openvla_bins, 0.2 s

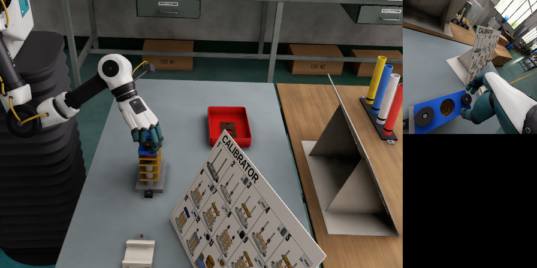R -149 26 1185, -2 81 58, 69 43 -58, 43, tips 15 17 125, 24 76 125, 6 74 125, -10 42 59, -22 40 54. Base. Camera 1683, 3 -81 -58

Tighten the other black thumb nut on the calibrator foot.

128 128 128 129 86 99 111 128 129 128 127 127 128 128 128 128 128 127 129 128 128 128 128 128 128
